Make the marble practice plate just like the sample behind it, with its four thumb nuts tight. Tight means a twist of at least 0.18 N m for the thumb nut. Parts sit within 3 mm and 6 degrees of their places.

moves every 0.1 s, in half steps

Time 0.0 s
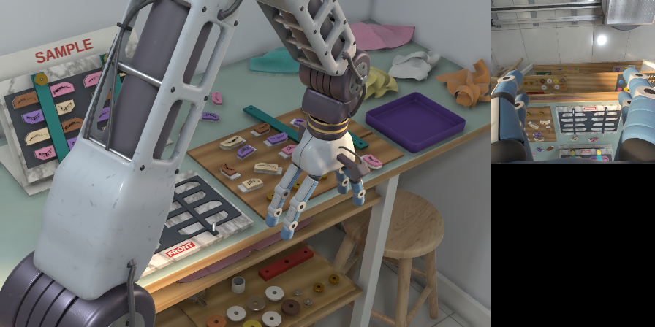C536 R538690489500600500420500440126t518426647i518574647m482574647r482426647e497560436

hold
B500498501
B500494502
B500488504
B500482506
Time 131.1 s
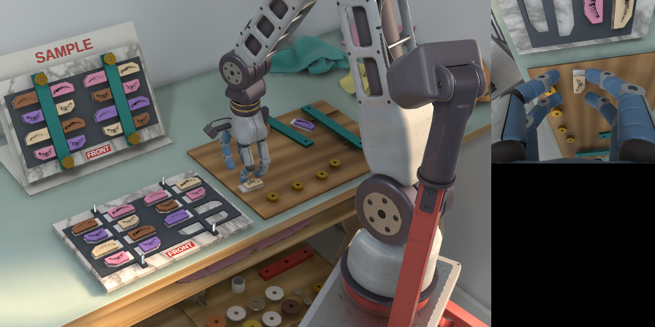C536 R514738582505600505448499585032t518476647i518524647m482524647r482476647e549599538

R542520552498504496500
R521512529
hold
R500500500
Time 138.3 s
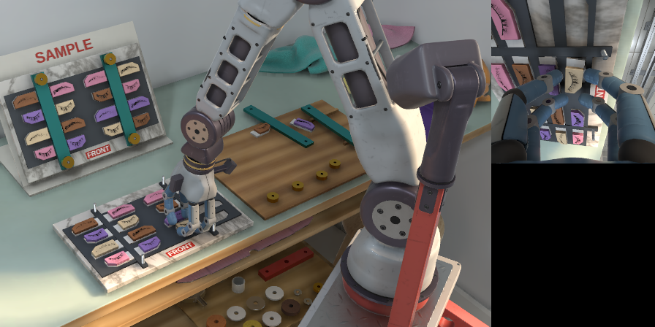C536 R483748546483598505559514421027t518479646i518521646m482516644r482484645e533602526

R502490496t501498500
Rm500503501r500497501
Rm500504501r500497501
Rm500504501r500497501
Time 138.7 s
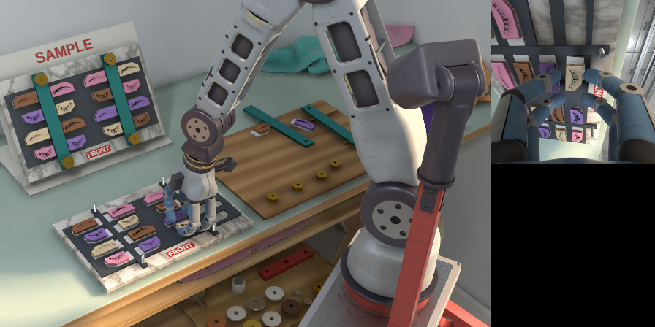C536 R483747546483598505559514421028t519478646i518521646m482519645r482481646e534601525

Rm500503501
R500498500488500488500r500498500
R496494498463496471500
R492498496457494468500r500499500
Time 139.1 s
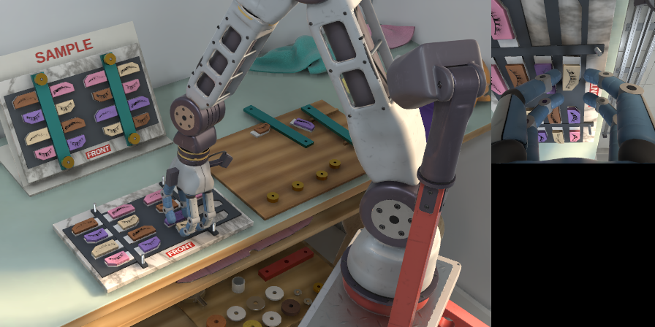C536 R483746545495599490561495421028t519477646i518521646m482522646r482479646e532603528

R492510496473496481500i500501500
R498518494
R504512494498500498500
R504500494
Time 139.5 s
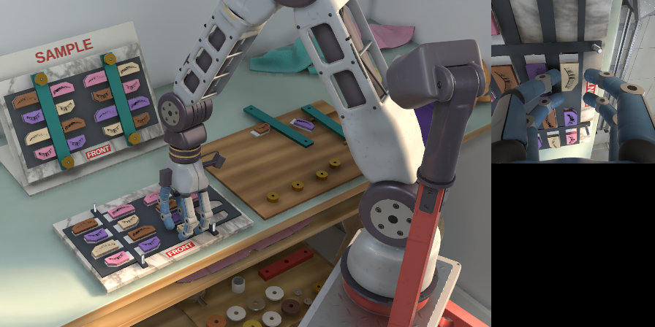C536 R483748544501599483561486422029t519477646i518522646m482522646r482478646e527606532

R500492500t499501500
R498490504t499502500
R498492504
hold
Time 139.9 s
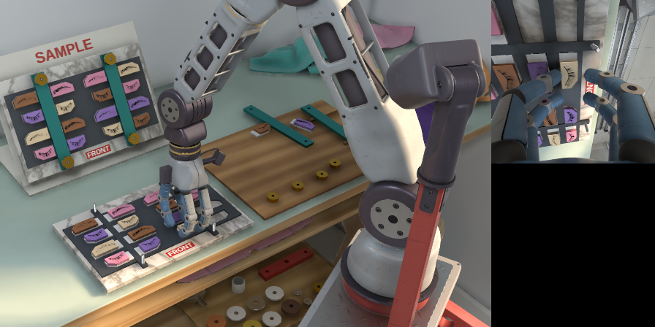C536 R483747544501599483561486422028t518478646i518522646m482522646r482478646e528606532

hold
hold
R502496498521502517500
R506492498543506532500
R508496494539504531500
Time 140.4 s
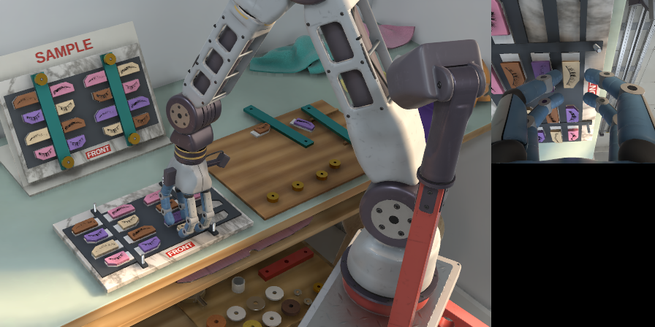C536 R483746545494599492561497421028t518478646i518522646m482522646r482478646e533602527

R500514496519502517500
R500518500
R500510502
R496502506
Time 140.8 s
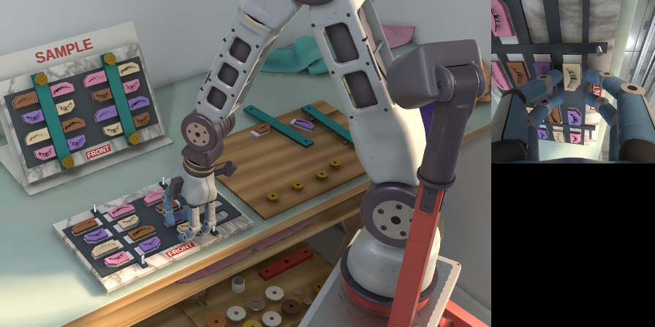C536 R483748545483598505559514421028t518478646i518522646m482522646r482478646e533602525

R492500510
R494496506
R500490500
R504490498t501498500i500499500
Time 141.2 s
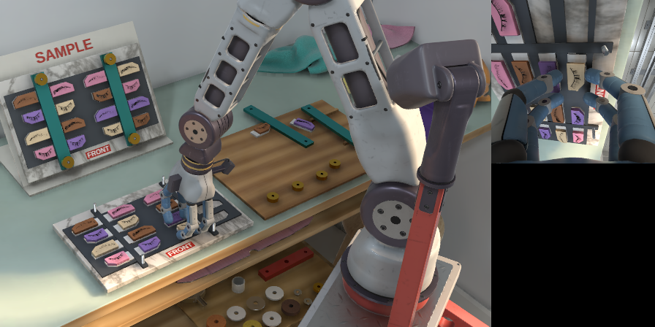C536 R482747546483598505559514421028t518479646i518523646m482522646r482478646e533602526

Rt501499500
hold
hold
R496492494503500486500
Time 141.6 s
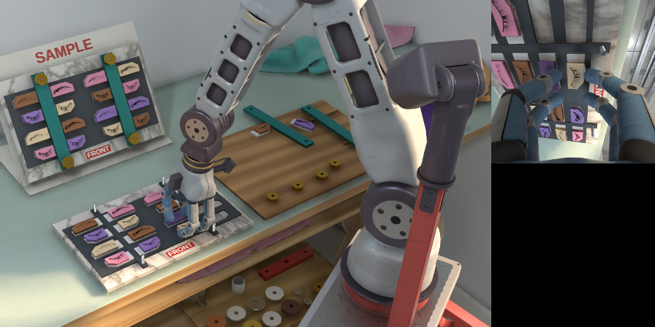C536 R483747545484599505559514421028t519478646i518522646m482522646r482478646e534601525

R494482494509500470500
R490476494515500461500
R492484496518502453500t500504500i500496500m500496500r500504500
R490494492520502447500
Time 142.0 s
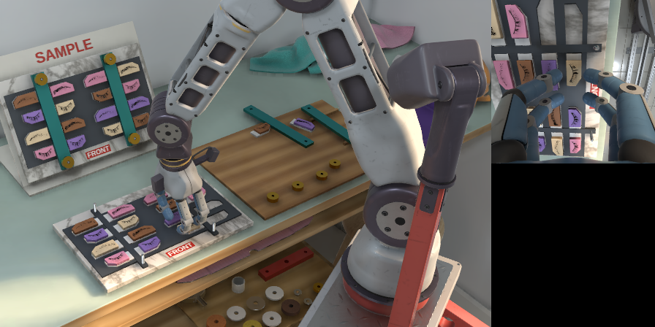C536 R482743544513598515561504421024t519480646i518520646m482520646r482480646e529603521

R492510494516502459500t500504500i500496500m500496500r500504500
R498520496t500504500i500496500m500496500r500504500
R502526500t500504500i500496500m500496500r500504500
R498522500t500504500i500496500m500496500r500504500
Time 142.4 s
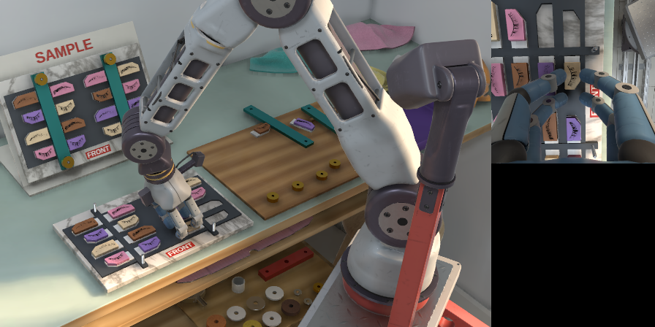C536 R482747544525595520561500421014t519485646i518516646m482515646r482485646e519609520

R500514502t500504500i500496500m500496500r500504500
R506506506500500500500t500504500i500496500m500496500r500504500
R510502508t500504500i500496500m500495500r500504500
R510500510t500504500i500495500m500496500r500504500
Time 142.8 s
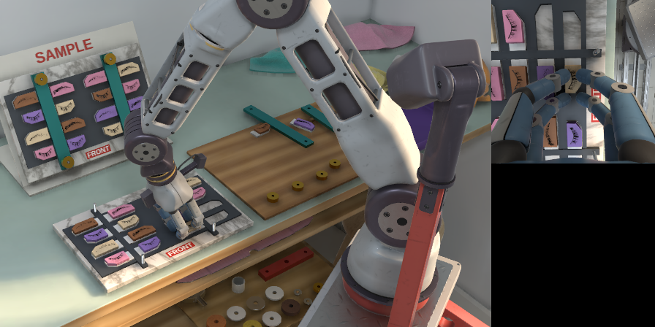C536 R483748545525595520561500421005t519490646i518511646m482510646r482490646e518610521

R504496504t500504500i500495500m500496500r500504500
R500490500t500504500i500495500m500495500r500504500
R498484498t500504500i500495500r500504500
R498482498m500497500r500504500
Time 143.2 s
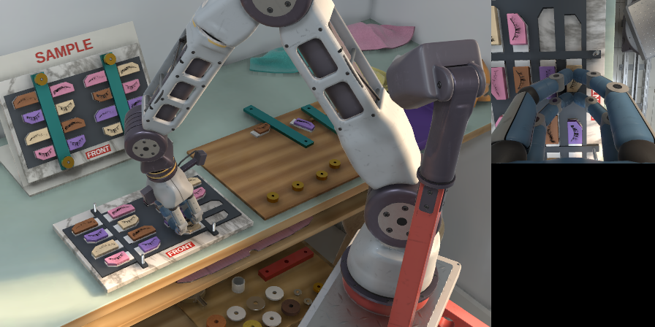C536 R482746545525595520561500421000t519494647i518507647m482507647r482493647e519609521

R500486500490500510500t500499500i500500499m500501500r500501500
R504492502477500527500t499491500i500508500m500508500r500493500
R506494504469500537500t499486500i500514500m500514500r500486500
R506494504469500539500t500487500i500513500m500513500r500486500
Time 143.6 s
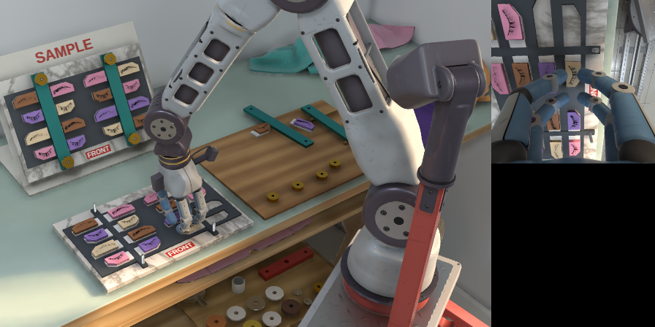C536 R483744545507600505561500421017t518483647i518516647m482516647r482484647e527604524

R504496504471500539500
R504496506481502527500
hold
R500500500498500502500
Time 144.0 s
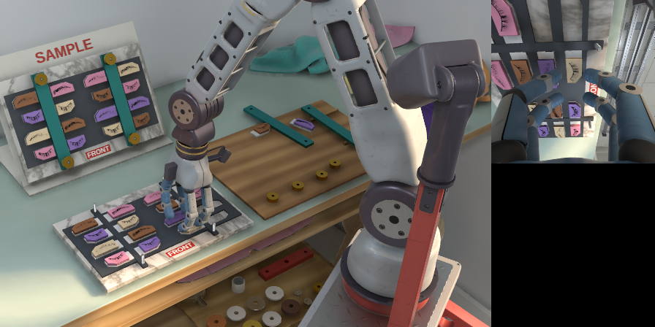C536 R483743545492600495560500420027t519478647i518521647m482521647r482478647e534602527

hold
hold
R504484504500520498500t500498500i500502500m500502500r500498500
R508468512500544498500
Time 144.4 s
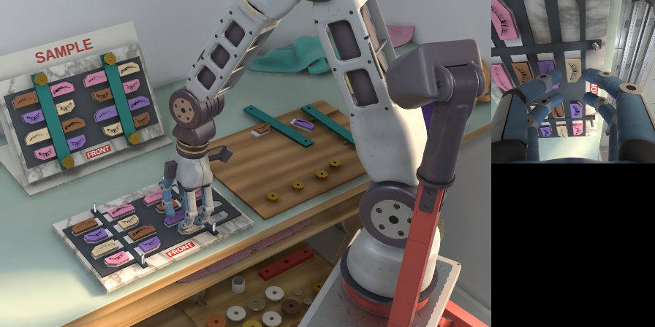C536 R483742546492600495553500415029t519477647i518522647m482522647r482477647e535601527

R521466537502572496500i500502500
R535476565502590494500
R554484594502602494500
R566488612500604494500
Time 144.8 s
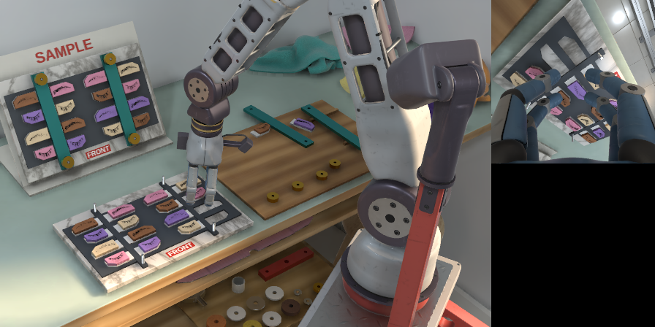C536 R492737560494600500493500400031t519476647i518524647m482523647r482476647e542599528

R573496621500606492500
R573502621498606492500
R575502621498604494500
R575498623496604494500
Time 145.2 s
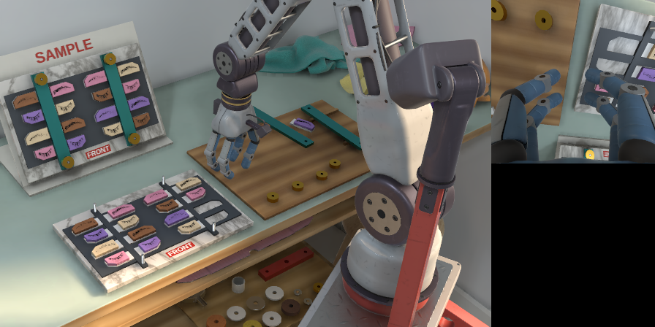C536 R507737585498600500428499430031t519476647i518524647m482523647r482476647e547600539

R575498625496604494500
R575500627496604494500
R575502625496604496500
R573502625496604498500
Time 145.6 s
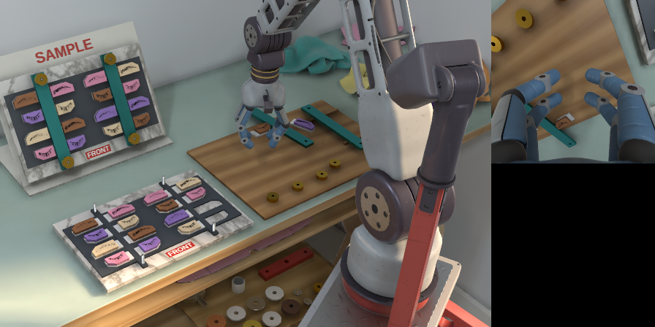C536 R522736610500600496400500496031t519476647i518524647m482523647r482476647e552604553

R575504621494606500500
R575504619494606500500
R575504621496604502500
R571502619496600502500
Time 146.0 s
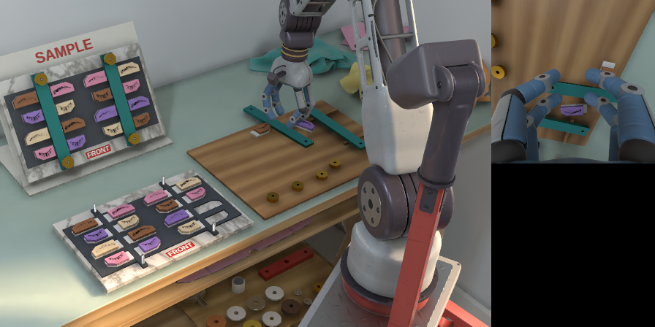C536 R535737631496600494418500557031t519476647i518524647m482523647r482476647e559611568

R562506600498584502500
R547510572498562502500
R525508537500534502500
R509504514
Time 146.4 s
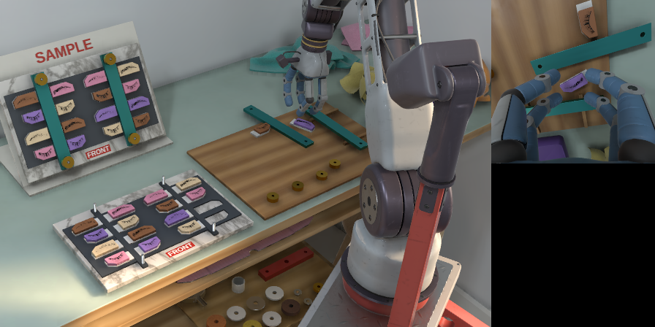C536 R546739647491599494453501588031t519476647i518524647m482523647r482476647e565617577

hold
hold
hold
hold
R500518498t500503500i500497500m500497500r500503500
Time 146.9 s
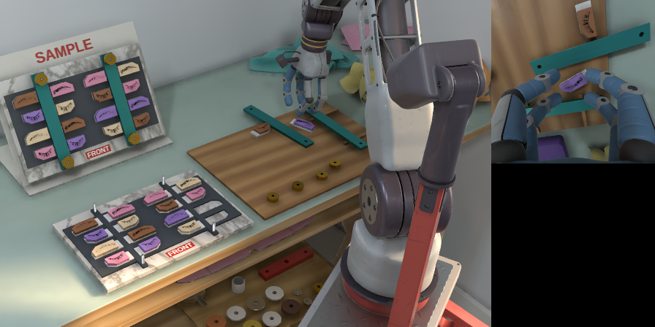C536 R545739647491599495452500588031t519476647i518524647m482523647r482476647e565617577

R500536496t500506500i500494500m500494500r500506500
R498544498m500494500
R498538500t500506500i500494500m500494500r500506500
R498530500t500506500i500494500m500494500r500506500
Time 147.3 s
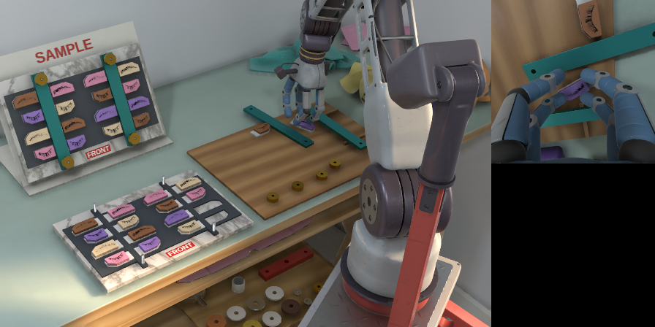C536 R545747646491599495452500588017t519484647i518517647m482517647r482483647e564620580

R500522498t500506500i500494500m500494500r500506500
R502514500t500506500i500494500m500494500r500506500
R502508500t500506500i500494500m500494500r500506500
R500508502t500506500i500494500m500494500r500506500
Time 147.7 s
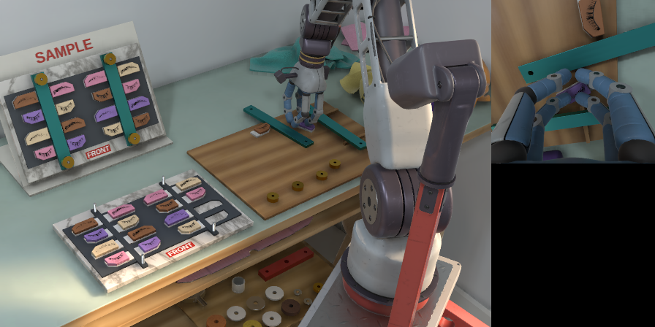C536 R545748646491600495452500588002t519492647i518510647m482510647r482490647e564622581

R498508504t500505500i500494500m500494500r500506500
R496508504t500502499i500497499m500497499r500503499
R496508504t500509496i500487494m500489495r500511495
R494508506t500519490i500473485m500475486r500525486
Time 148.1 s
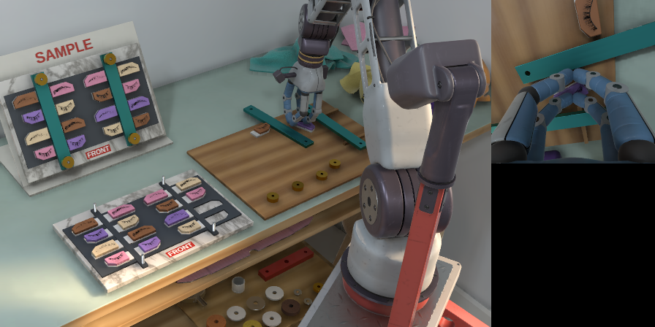C536 R545749647492600495452500588000t519495646i518506647m482505646r482494646e563622582

R492504508t500527483i500462473m500464475r500536475
R494498506t500528481i500460470m500463472r500539472
R496488502i500461471m500464473r500538473
R498476500t500517488i500472481m500475483r500526483
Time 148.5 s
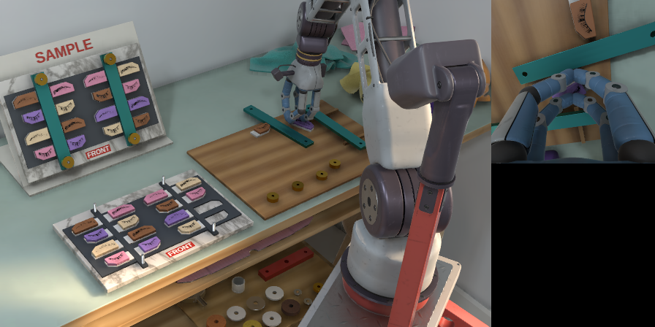C536 R544747648491599495452500588000t519497646i518506646m482504645r482495645e563623582

R498472498t500496497i500497495m500499496r500502496
R498480498t500481501i500516500m500518501r500484501
Rt500482502i500519502m500519502r500482502
Ri500517503
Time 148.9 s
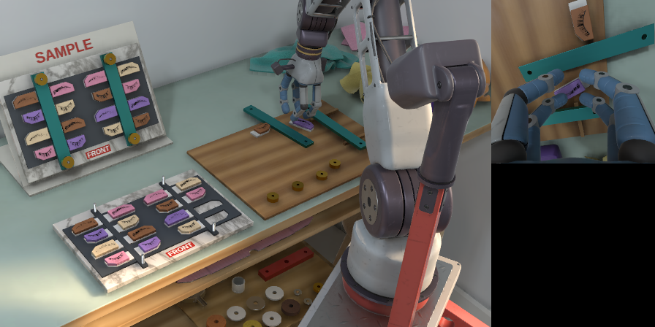C536 R543744648491599495452500588024t519479646i518519646m482519646r482481646e563621580

Ri500508501
hold
R502494500
R502486500
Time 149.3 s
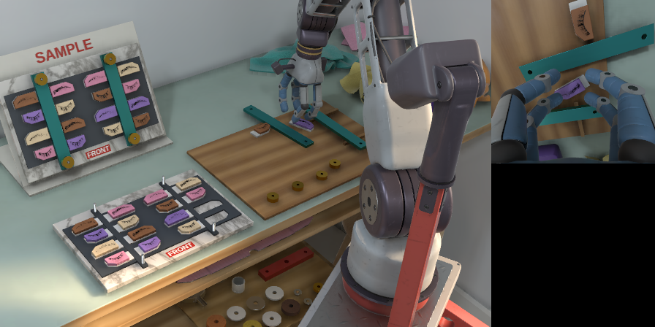C536 R543743648491599495452500588031t519476647i518524647m482524647r482477647e563621580

R502478500
R502476500
R502480500
R502488500
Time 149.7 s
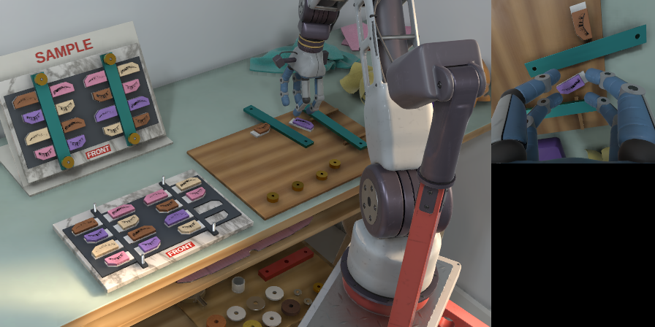C536 R544739648491599495452500588031t519476647i518524647m482524647r482477647e564619578

hold
hold
hold
R502518494t500504500i500496500m500496500r500504500
R502534492t500506500i500495500m500495500r500505500
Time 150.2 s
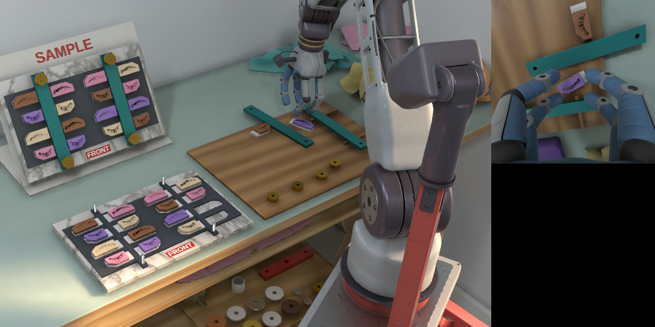C536 R544740648491599495452500588030t519477647i518523647m482523647r482477647e564619578

R502542494t500506500i500495500m500495500r500505500
R502536500t500506500i500495500m500495500r500505500
R502530502t500506500i500495500m500495500r500505500
R502522502t500506500i500495500m500495500r500505500
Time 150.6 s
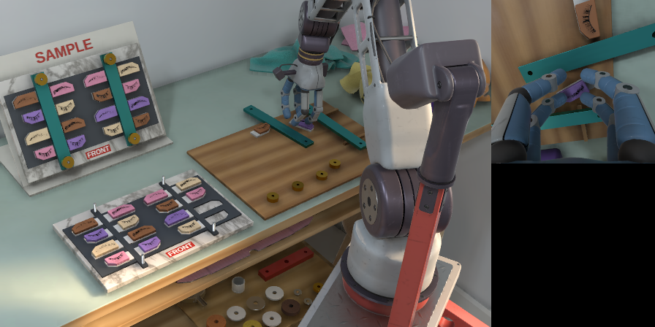C536 R544748647491599495452500588015t519486647i518517647m482517647r482484647e563622581

R500512500t500506500i500495500m500495500r500505500
R500508500t500506500i500495500m500495500r500505500
R498508500t500506500i500494500m500495500r500505500
R498508502t500505500i500494500m500495500r500505500
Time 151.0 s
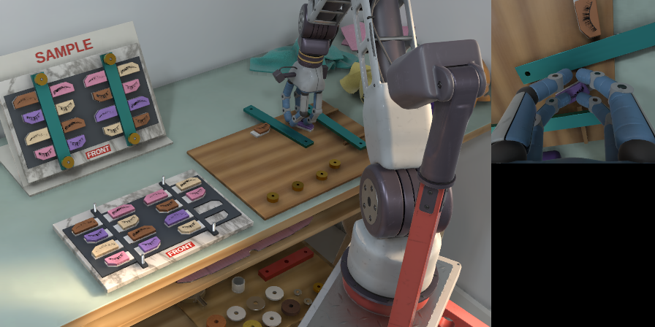C536 R544749647491600495452500588002t519493647i518511647m482511646r482489646e563622582

R496508504i500494499m500496500r500504500
R494508504i500495499m500496500r500504500
R494508506m500496500r500504500
R494506506t500502499i500497499m500501500r500500501
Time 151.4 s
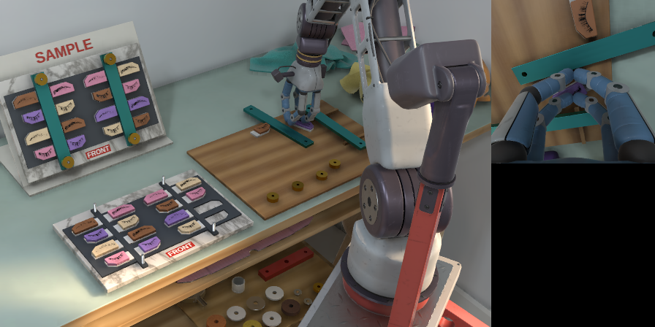C536 R544749648492600495452500588000t519495648i518508647m482506646r482493646e563623582

R494498504t500510495i500487494m500490496r500510496
R496490500t500514493i500480490m500484492r500516492
R500478500t500506496i500489494m500491495r500508495
R502470500t500491499i500505498m500507499r500493499
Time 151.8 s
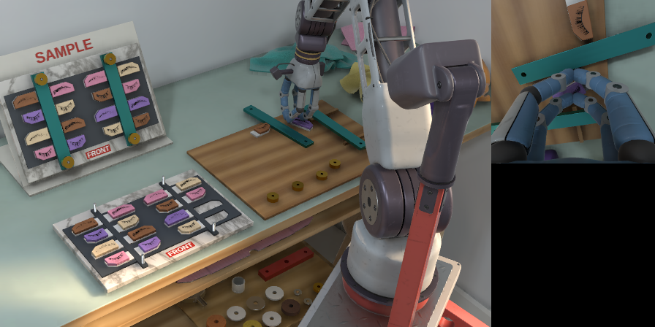C536 R543747649491599495452500588000t519496647i518507647m482505645r482494646e563622582

R500478500t500482500i500516500m500517501r500483501
R500490500t500482501i500517501m500518502r500483502
hold
hold
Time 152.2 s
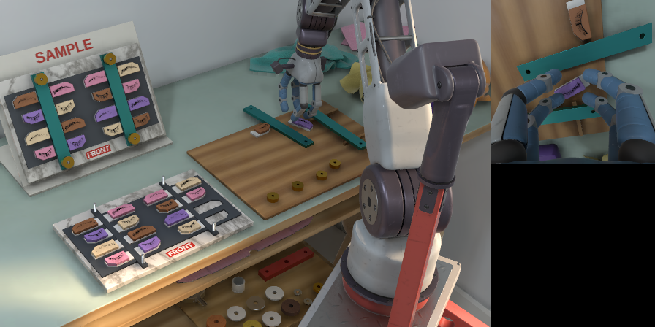C536 R543744649491599495452500588026t519478647i518521646m482520646r482479646e563621580

hold
R504498500502520496500
R510494498504544494500
R514488497504570490500
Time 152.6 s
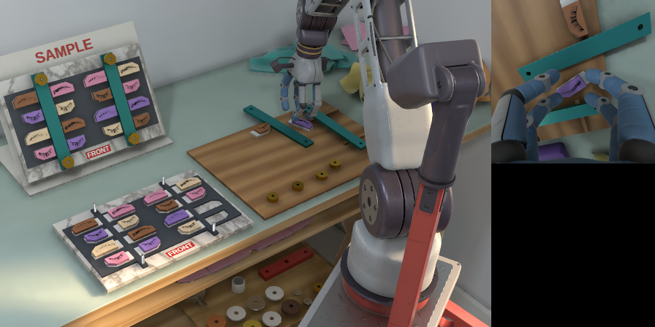C536 R544743649493600497465500594032t519476647i518524647m482524647r482476647e563620579

R518488497501586486500
R520488499499596484500
R524490501497596484500
R520494501497582486500
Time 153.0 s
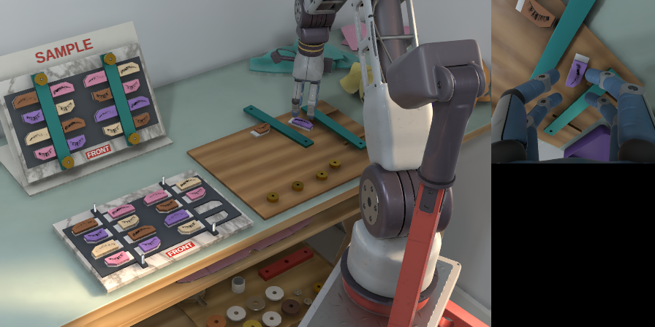C536 R548741648501600499519501598032t519476647i518524647m482524647r482476647e563618578

R514498501498560490500
R508502500498534494500
hold
R500500500
